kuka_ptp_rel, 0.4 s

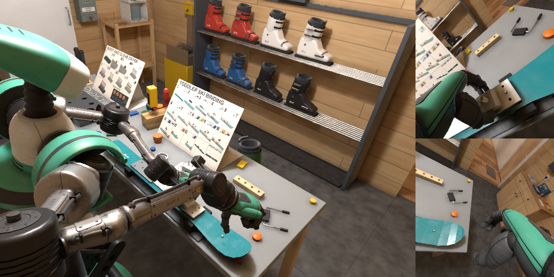R joints 67 139 -65 138 87 -44 35, 301 -478 225, 1 0 -100, 92 -38 1, 56, tips 15 11 124, 24 82 125, 6 83 125, -10 40 66, -21 39 60. L joints 76 -12 -94 91 33 -99 100, 362 -210 73, 2 0 -100, -100 1 -2, 41, tips 15 -18 124, 24 -74 125, 6 -74 126, -10 -43 56, -22 -42 50. Torso joints 253. Base. Camera -129 -749 817, 61 57 -55, 70 -71 5

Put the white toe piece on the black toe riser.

L: GRIP(52.3)
L: SET_thumb({thumb_x -0.1, thumb_y 6.5, thumb_z 0.0})
L: SET_index({index_x -0.1, index_y -4.1, index_z 0.1})
L: SET_middle({middle_x 0.0, middle_y -5.8, middle_z 0.0})
L: SET_ring({ring_x 0.2, ring_y 2.8, ring_z 5.0})
L: SET_little({little_x 0.4, little_y 2.6, little_z 3.8})
